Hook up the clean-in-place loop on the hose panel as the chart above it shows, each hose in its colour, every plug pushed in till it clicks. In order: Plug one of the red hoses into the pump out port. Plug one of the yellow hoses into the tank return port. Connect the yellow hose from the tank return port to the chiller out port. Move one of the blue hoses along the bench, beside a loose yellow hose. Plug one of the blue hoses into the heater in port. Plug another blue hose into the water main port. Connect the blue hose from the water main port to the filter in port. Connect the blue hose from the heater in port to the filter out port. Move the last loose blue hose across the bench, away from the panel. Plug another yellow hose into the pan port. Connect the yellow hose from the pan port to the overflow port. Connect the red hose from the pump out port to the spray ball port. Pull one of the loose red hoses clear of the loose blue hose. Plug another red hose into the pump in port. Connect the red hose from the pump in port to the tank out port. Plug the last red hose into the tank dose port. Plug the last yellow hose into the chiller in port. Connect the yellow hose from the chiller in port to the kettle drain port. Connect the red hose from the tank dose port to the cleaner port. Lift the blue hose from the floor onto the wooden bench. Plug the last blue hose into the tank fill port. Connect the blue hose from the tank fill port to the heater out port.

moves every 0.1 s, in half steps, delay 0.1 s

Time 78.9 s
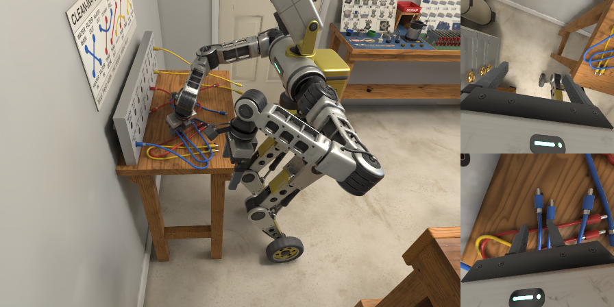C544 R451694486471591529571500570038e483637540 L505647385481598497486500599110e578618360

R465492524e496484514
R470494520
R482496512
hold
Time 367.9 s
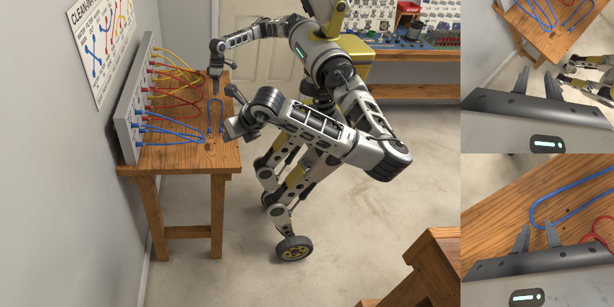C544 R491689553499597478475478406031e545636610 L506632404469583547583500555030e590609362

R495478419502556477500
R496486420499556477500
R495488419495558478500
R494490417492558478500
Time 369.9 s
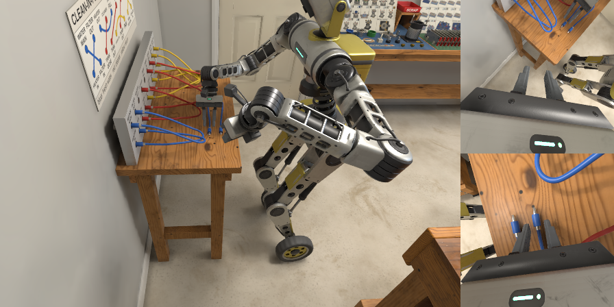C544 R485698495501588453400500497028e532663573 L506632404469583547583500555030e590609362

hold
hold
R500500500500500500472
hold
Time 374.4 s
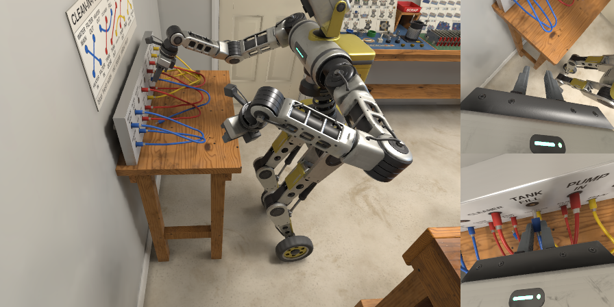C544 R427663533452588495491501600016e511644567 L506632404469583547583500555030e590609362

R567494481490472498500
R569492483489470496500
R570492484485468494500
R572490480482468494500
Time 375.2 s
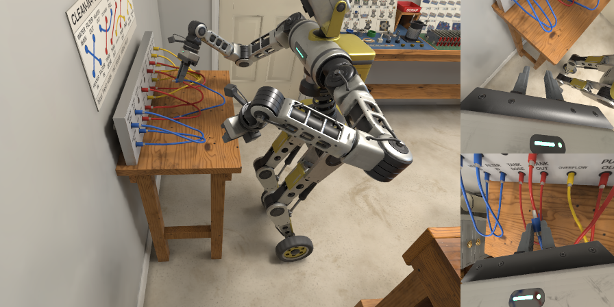C544 R456659525468583455453527584016e525654579 L506632404469583547583500555030e590609362

R558480486471484490500e529524504
R555470491470488491500
R547460495467496491500
R537450501465504492500
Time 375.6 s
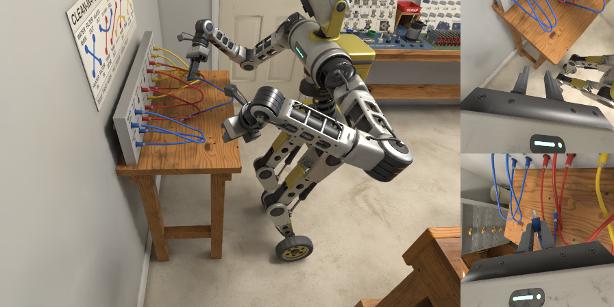C544 R468652523477572435449548572016e531659580 L506632404469583547583500555030e590608362

R528442506466510494500
R523440509466514494500
R522442511468516495500
R517448512473516496500
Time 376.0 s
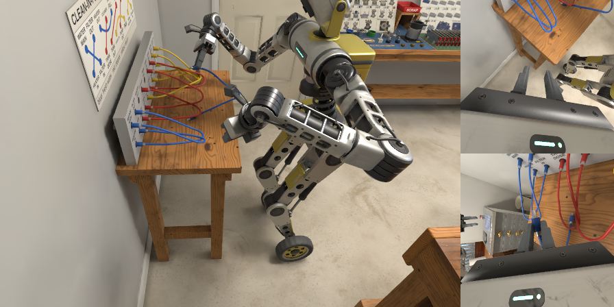C544 R473640525472555422458566562016e536662580 L506632404469583547583500555030e590608362

R511468507485510497500
hold
hold
hold
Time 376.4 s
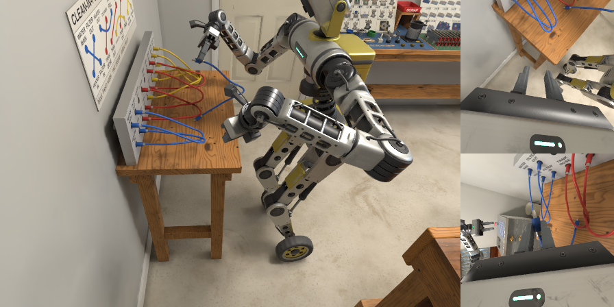C544 R475636525469550419461571559016e537663580 L506632404469583547583500555030e590608362

hold
hold
hold
hold
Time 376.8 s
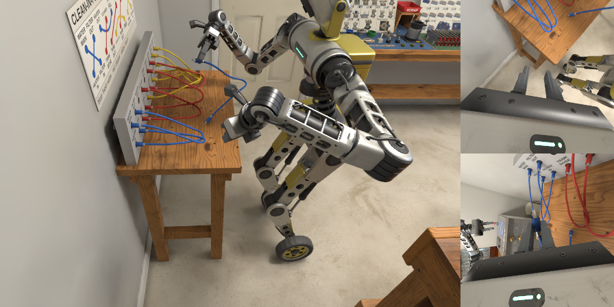C544 R475636525469550419461571559016e537663580 L506632404469583547583500555030e590608362

hold
hold
hold
hold
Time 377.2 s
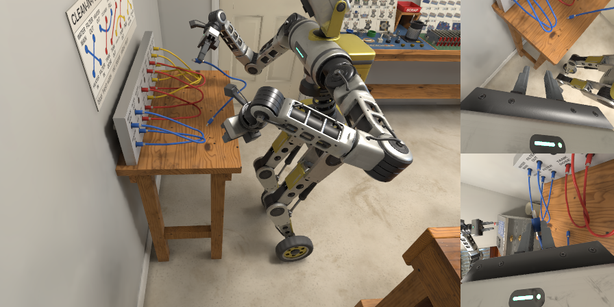C544 R474636525469550419461571559016e537663580 L506632404469583547583500555030e590608362

hold
hold
hold
hold
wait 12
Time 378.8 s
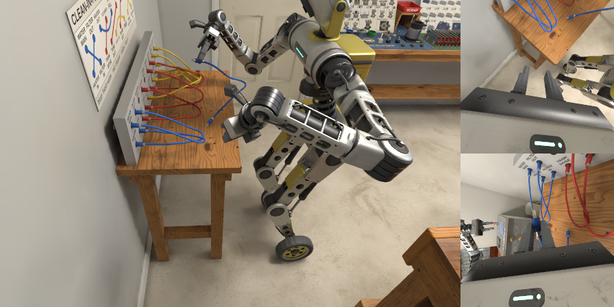C544 R474636525469550419461571559016e537663580 L506632404469583547583500555030e590608362

hold
hold
hold
hold
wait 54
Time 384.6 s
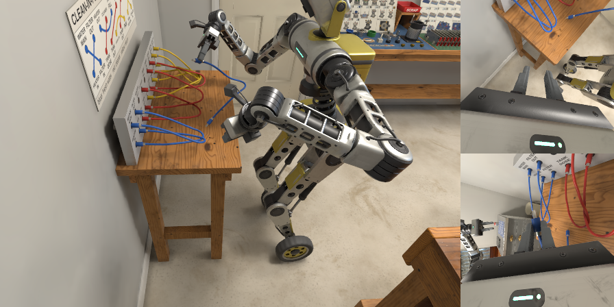C544 R474636525469550419461571559016e537663580 L506632404469583547583500555030e590608362

hold
hold
hold
hold
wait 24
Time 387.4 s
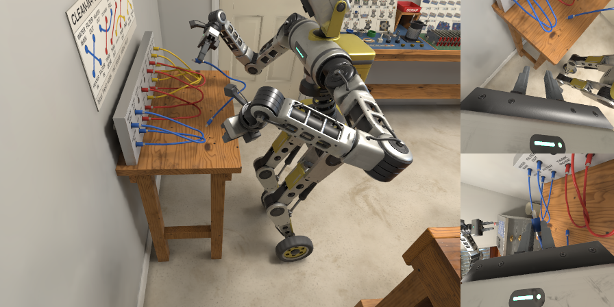C544 R474636525469550419461571559016e537663580 L506632404469583547583500555030e590608362

hold
hold
hold
hold
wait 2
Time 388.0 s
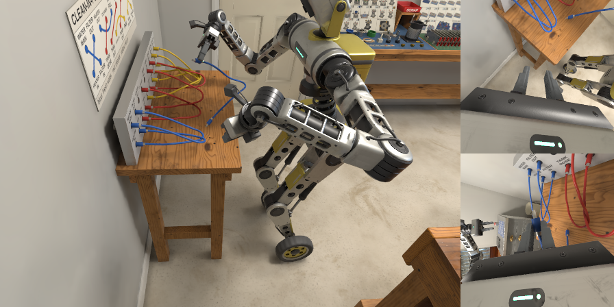C544 R474636525469550419461571559016e537663580 L506632404469583547583500555030e590608362

hold
hold
hold
hold
hold
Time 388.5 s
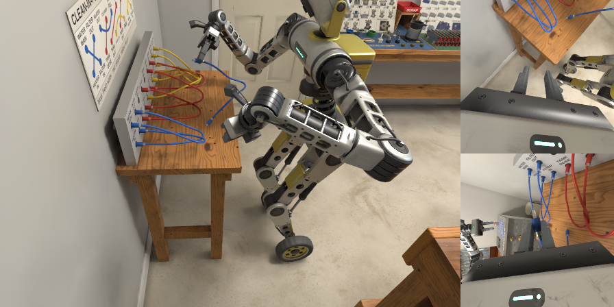C544 R474636525469550419461571559016e537663580 L506632404469583547583500555030e590608362

hold
hold
hold
hold
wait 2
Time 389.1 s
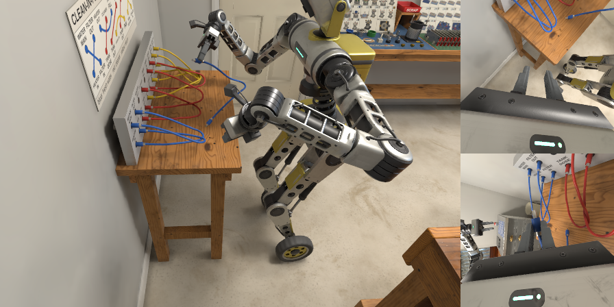C544 R475636525469550419461571559016e537663580 L506632404469583547583500555030e590608362

hold
hold
hold
hold
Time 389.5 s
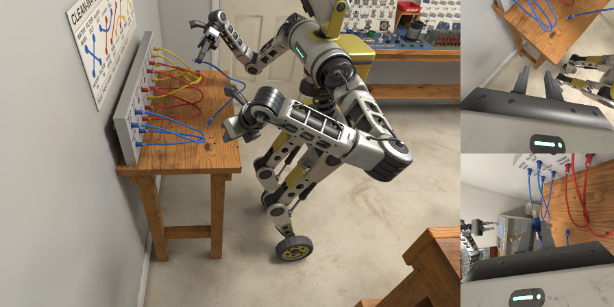C544 R475636525469550419461571559016e537663580 L506632404469583547583500555030e590608362

hold
hold
hold
hold
hold
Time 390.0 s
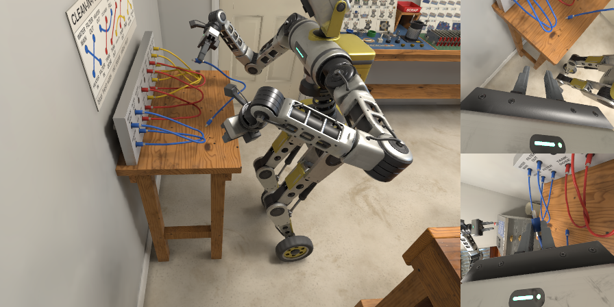C544 R474636525469550419461571559016e537663580 L506632404469583547583500555030e590608362

hold
hold
hold
hold
hold
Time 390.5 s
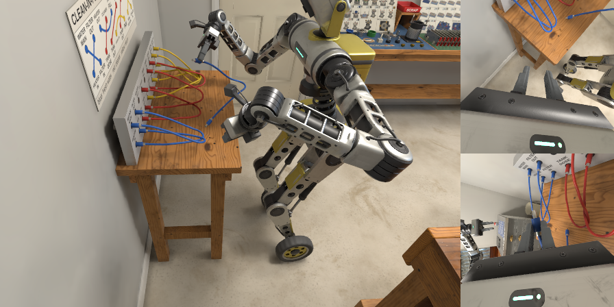C544 R474636525469550419461571559016e537663580 L506632404469583547583500555030e590608362

hold
hold
hold
hold
hold
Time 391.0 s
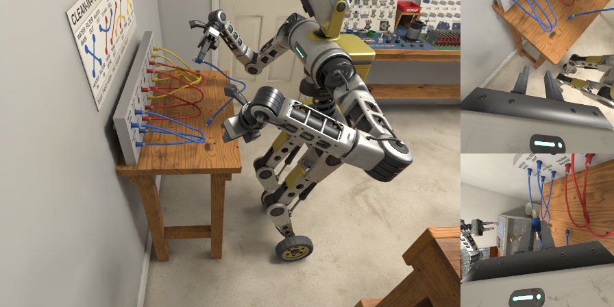C544 R474636525469550419461571559016e537663580 L506632404469583547583500555030e590608362

hold
hold
hold
hold
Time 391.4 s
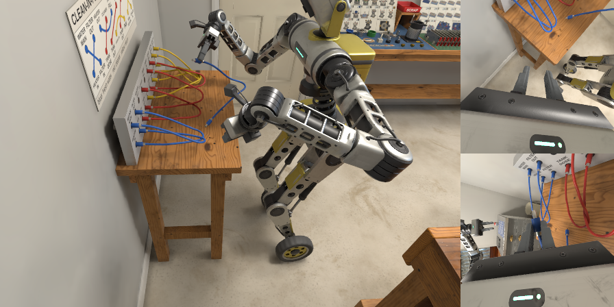C544 R475636525469550419461571559016e537663580 L506632404469583547583500555030e590608362

hold
hold
hold
hold
hold
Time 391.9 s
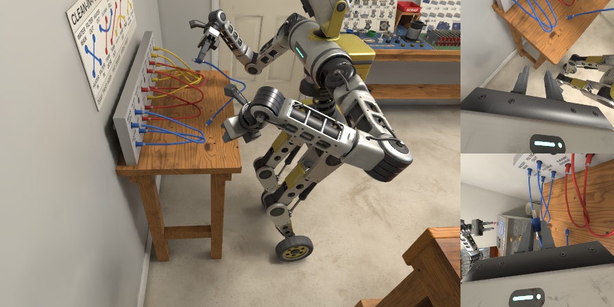C544 R474636525469550419461571559016e537663580 L506632404469583547583500555030e590608362

hold
hold
hold
hold
hold
